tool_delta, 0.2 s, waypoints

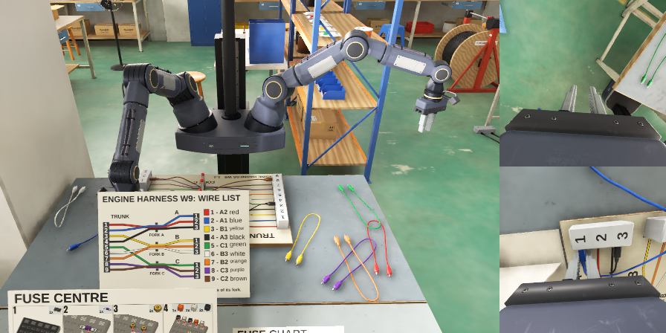R -374 827 953, 0 100 0, -1 0 100, 11. L 677 645 1332, 0 100 0, -92 0 -39, 23. Base. Camera 878, 0 52 85, 100 0 0

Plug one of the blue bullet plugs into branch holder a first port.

R499500499500500499515 L500500500500499500500 B500500500
